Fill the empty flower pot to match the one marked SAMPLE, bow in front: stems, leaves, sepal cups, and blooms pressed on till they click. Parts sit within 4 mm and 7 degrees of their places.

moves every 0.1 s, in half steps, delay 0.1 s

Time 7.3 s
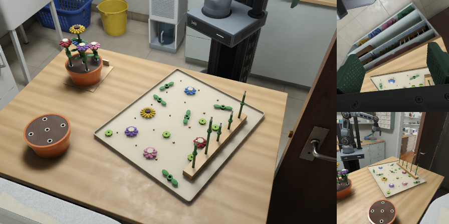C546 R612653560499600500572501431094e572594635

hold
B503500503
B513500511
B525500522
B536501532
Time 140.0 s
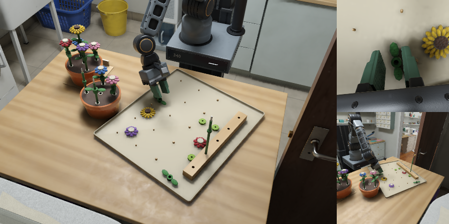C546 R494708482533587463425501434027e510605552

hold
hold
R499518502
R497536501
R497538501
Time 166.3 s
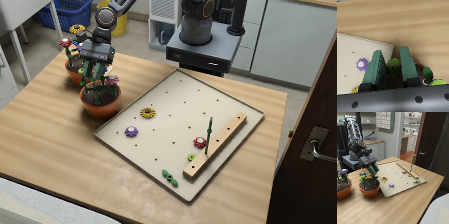C546 R436671461477563426404500529023e501607555

hold
hold
hold
R500510500
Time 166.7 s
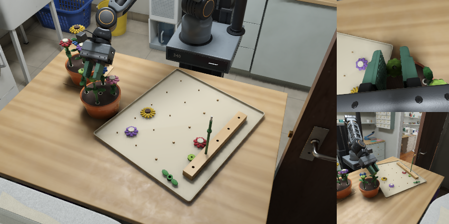C546 R436671461477564426404500529023e501607555

R500518500
R500516500
R500510500497500501517
R500506500
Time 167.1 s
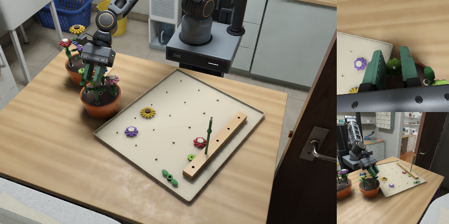C546 R436674461477563426404500529023e501608555

R500502500500500500500
hold
R500500500
hold
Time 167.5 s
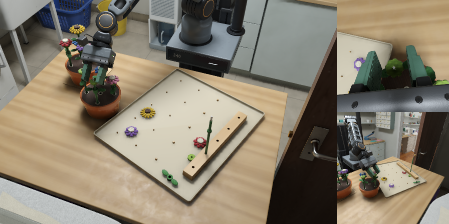C546 R436674461477563426404500529040e501608554

hold
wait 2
R504476497
R513454493500498500500
R543454480503492499500
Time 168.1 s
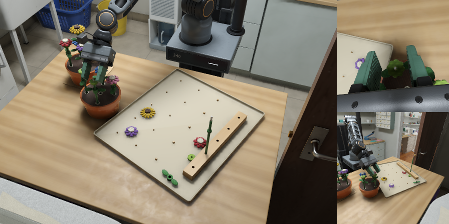C546 R437671460477563426404500529040e501607555

R572466464505486498500
R588478455505482498500
R593486455505480498497
R593492455507480499500
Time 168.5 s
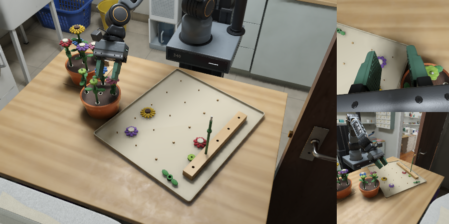C546 R455664451487566426401500517040e508605554

R594492453507480499500
R594492453507480499500
R596492454507482499500
R596492454507482499496
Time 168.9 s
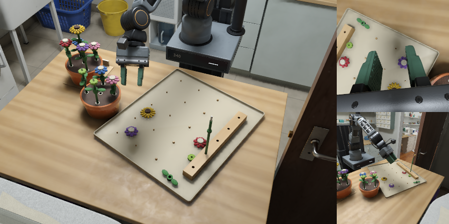C546 R476662441498571429400499502037e514605550

R593492455509480500494
R590492456509480500500
R593492455507482499500
R593492455507482499500
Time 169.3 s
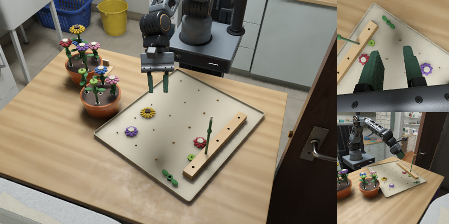C546 R497661431507575434401499488031e519608543

R593492455507482499500
R593492455506484501500
R592494457506484501500
R587498458504484500500
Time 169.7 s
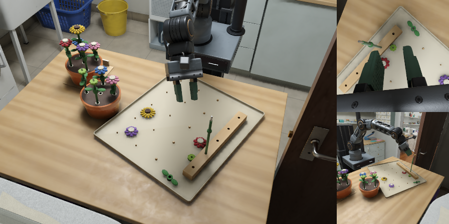C546 R517659421515579440403500476031e524615534

R575502463502486501500
R556510473500490500500
R537516482500494500500
R519516490
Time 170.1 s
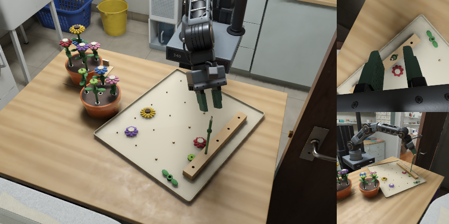C546 R530661415519580443405499468031e528622528

R508510498498498499500
R502504501
hold
hold
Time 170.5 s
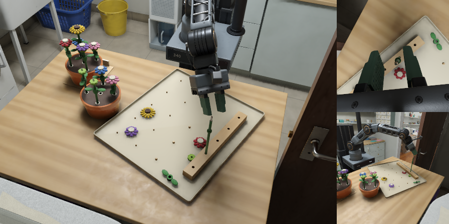C546 R531663414520579442406500467031e528622528

R500500500
R500500500
hold
R500502500
R499518497
R499536497
R499550497
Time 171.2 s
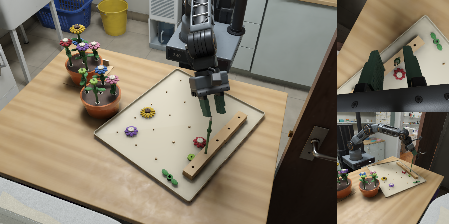C546 R531665414520579442406499467031e528622527

R500552500
R500548500
R500538500
R500528500
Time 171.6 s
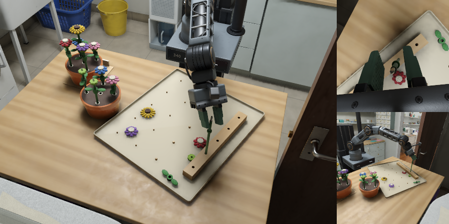C546 R531676414520579442406500467031e528624526

R499520502
R500510500
R500502500
hold
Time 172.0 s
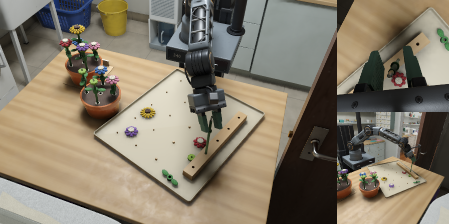C546 R531680414520579442406500467031e528624526

R500498500500500500468
hold
R500500500
hold
hold
